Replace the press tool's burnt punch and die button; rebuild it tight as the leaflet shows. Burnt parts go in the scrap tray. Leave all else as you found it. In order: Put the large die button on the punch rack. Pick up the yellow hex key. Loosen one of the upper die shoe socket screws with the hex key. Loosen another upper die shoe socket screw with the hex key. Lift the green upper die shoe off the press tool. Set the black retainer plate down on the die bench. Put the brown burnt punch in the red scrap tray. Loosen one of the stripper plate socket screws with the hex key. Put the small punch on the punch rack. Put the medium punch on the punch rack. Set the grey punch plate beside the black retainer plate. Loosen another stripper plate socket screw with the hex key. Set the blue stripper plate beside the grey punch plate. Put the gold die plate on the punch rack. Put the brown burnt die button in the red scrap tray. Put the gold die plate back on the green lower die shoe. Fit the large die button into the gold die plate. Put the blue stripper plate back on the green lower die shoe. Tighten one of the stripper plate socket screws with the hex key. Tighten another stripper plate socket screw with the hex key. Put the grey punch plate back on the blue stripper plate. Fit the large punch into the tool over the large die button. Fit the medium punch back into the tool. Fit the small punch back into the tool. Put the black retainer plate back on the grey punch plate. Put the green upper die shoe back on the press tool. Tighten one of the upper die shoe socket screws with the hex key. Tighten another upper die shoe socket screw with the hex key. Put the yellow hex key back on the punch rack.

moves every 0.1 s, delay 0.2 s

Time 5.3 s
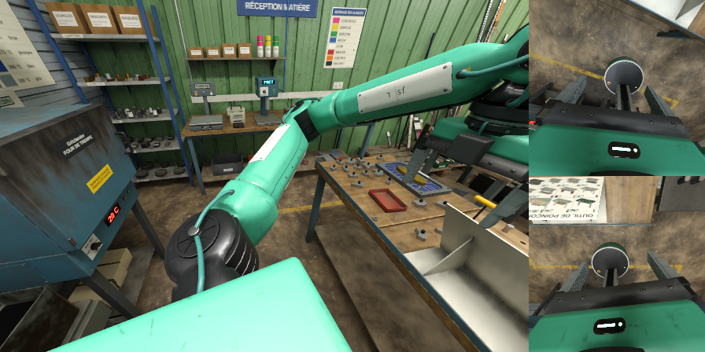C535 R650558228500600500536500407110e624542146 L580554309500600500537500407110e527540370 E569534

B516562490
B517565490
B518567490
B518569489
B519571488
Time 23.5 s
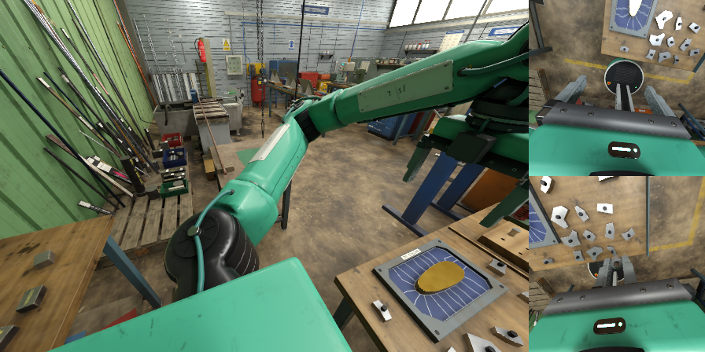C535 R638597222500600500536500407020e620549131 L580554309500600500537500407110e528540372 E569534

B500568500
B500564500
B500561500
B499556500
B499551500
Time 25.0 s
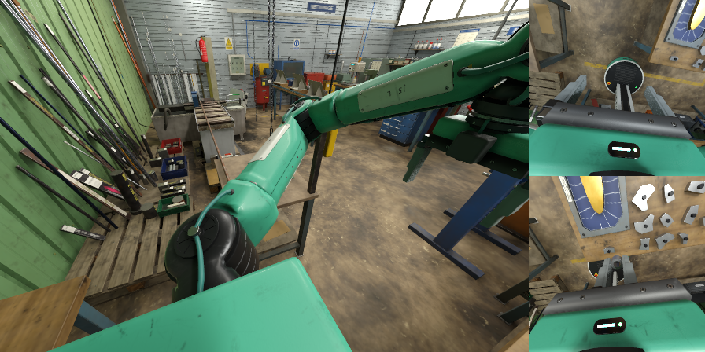C535 R638597222500600500536500407020e620549130 L580554309500600500537500407110e528540372 E569534

B500517478
B500522471
B501526465
B501531458
B502536452
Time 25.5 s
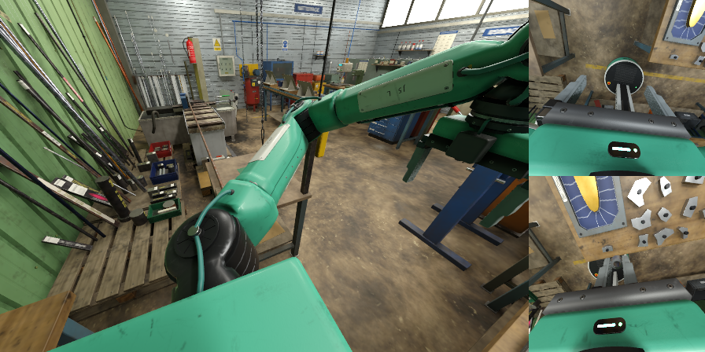C535 R638597222500600500536500407020e620549132 L580554309500600500537500407110e528540373 E569534

B502540446
B502543441
B502547436
B503551432
B503554427
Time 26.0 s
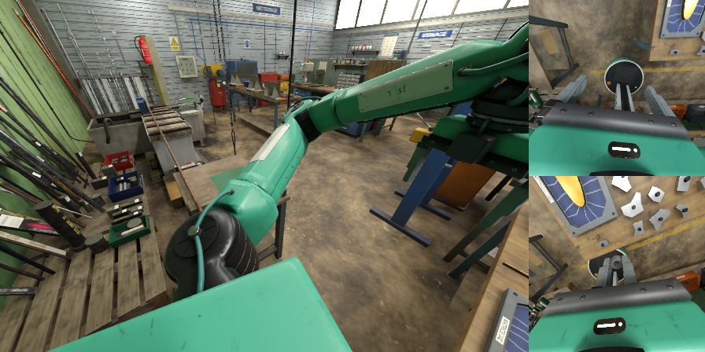C535 R638597222500600500536500407020e620549131 L580554309500600500537500407110e528540373 E569534

B504556424
B504559420
B504561418
B504562416
B505563416
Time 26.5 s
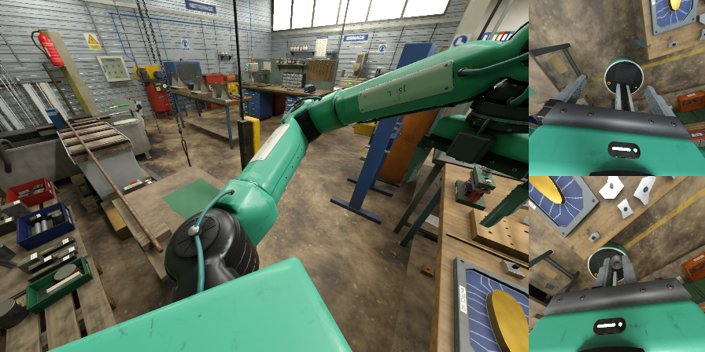C535 R638597222500600500536500407020e620549132 L580554309500600500537500407110e528540373 E569534

B505564414
B505564414
B505564413
B505563415
B504561417
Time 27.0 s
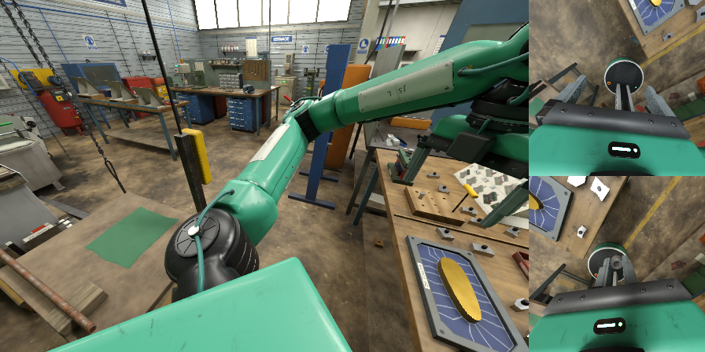C535 R638597222500600500536500407020e620549131 L581554309500600500537500407110e528540373 E569534

B504560419
B504558422
B504556425
B503553428
B503550432
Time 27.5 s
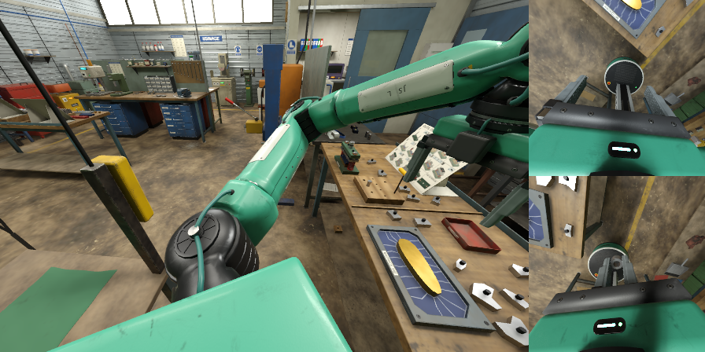C535 R638597222500600500536500407020e620549131 L580554309500600500537500407110e528540373 E569534

B503546437
B502543442
B501539448
B501535454
B501530460
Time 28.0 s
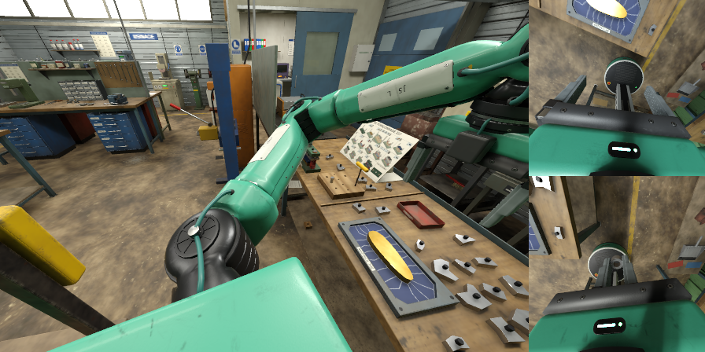C535 R638597222500600500536500407020e620549131 L580554309500600500537500407110e528540372 E569534

B501525466
B501520472
B500515479
B500510486
B500505493
